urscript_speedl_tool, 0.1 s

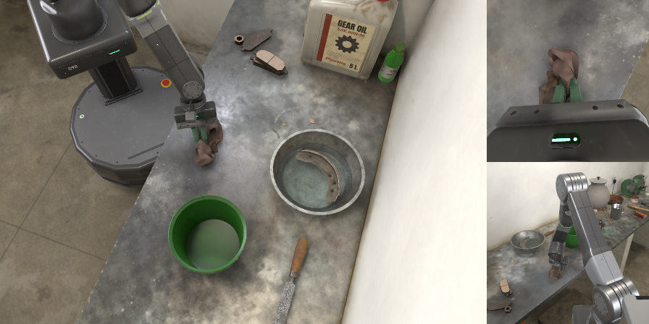R -145 1001 522, 7 90 -44, -99 0 -16, 8. Camera 1738, -2 91 42, 100 3 0

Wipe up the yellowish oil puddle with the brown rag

speedl(in_tool([0.010, -0.102, 0.005, 0.00, 0.00, 0.00]), a=5)
rq_move(238)
